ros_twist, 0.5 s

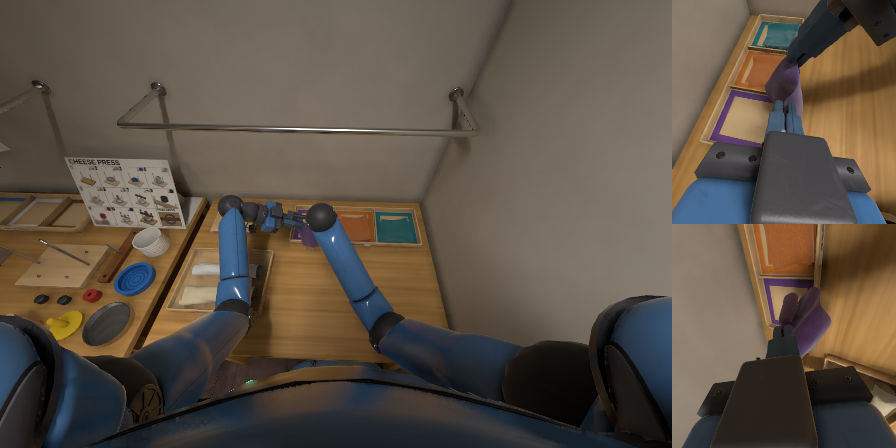R 577 28 209, 58 2 -82, -82 -3 -58, 3. L 585 117 189, 13 -81 -57, -98 -3 -18, 6. Base. Camera 104 -2 832, 59 -2 -80, -3 -100 0

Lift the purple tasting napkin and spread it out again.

right_twist: {linear: {x: 0.000, y: 0.000, z: 0.000}, angular: {x: 0.00, y: 0.00, z: 0.00}}
right_gripper: {position: 0.000}
left_twist: {linear: {x: 0.000, y: 0.000, z: 0.000}, angular: {x: 0.00, y: 0.00, z: 0.00}}
left_gripper: {position: 0.003}
cmd_vel: {linear: {x: 0.000, y: 0.000}, angular: {z: 0.000}}
